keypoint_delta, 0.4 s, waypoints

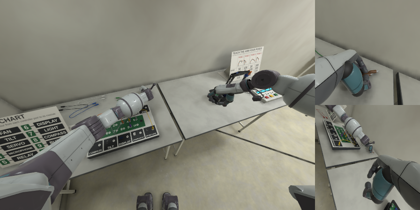R 371 510 430, 1 100 0, -82 0 58, 5, tips 24 40 133, 27 77 136, 9 54 93. L -86 737 778, 36 75 56, 83 0 -55, 0, tips 24 -49 132, 27 -75 135, 9 -54 86. Base. Head 0 51. Camera 740, 0 78 63, 100 0 0

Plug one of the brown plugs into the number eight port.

R500500500i500500500m500500499 L500463500504499498497499503t501497499i501505498m500500495 B500500500 E500499
